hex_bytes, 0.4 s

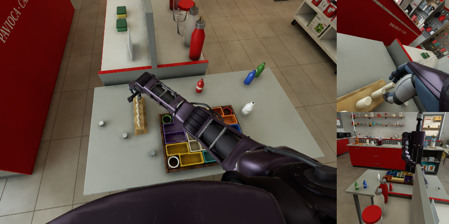R -155 630 442, 1 100 0, -64 0 77, 29, tips 13 19 104, 20 61 105, 5 61 105, -8 34 55, -18 33 50. Base. Camera 700, 0 88 48, 100 0 0

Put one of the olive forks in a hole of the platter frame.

800800800800800800DF280D8457EE80A7A67FC8007B47FB80080C8028078097F9800800800
